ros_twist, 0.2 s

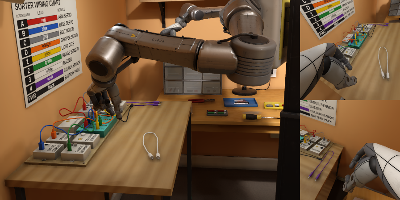R 601 -246 243, -12 32 -94, 94 34 0, 10, tips 17 32 122, 18 69 123, 7 47 80, -11 44 71. L 299 604 203, -11 -32 -94, -94 34 0, 10, tips 15 -32 134, 16 -70 135, 7 -47 80, -11 -43 71. Base. Camera -345 1419 545, 52 -81 -28, -85 -53 -4

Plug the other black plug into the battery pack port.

right_twist: {linear: {x: -0.001, y: 0.002, z: 0.001}, angular: {x: 0.00, y: 0.00, z: 0.00}}
right_gripper: {position: 0.010}
right_thumb: {thumb_x: 0.000, thumb_y: 0.000, thumb_z: 0.000}
right_index: {index_x: 0.000, index_y: 0.000, index_z: 0.000}
right_middle: {middle_x: 0.000, middle_y: 0.000, middle_z: 0.000}
right_ring: {ring_x: 0.000, ring_y: 0.000, ring_z: 0.000}
left_twist: {linear: {x: 0.088, y: -0.126, z: -0.007}, angular: {x: 0.09, y: -0.02, z: 0.09}}
left_gripper: {position: 0.011}
left_thumb: {thumb_x: 0.000, thumb_y: 0.000, thumb_z: 0.000}
left_index: {index_x: 0.000, index_y: 0.000, index_z: 0.000}
left_middle: {middle_x: 0.000, middle_y: 0.000, middle_z: 0.000}
left_ring: {ring_x: 0.000, ring_y: 0.000, ring_z: 0.000}
cmd_vel: {linear: {x: 0.000, y: 0.000}, angular: {z: 0.00}}
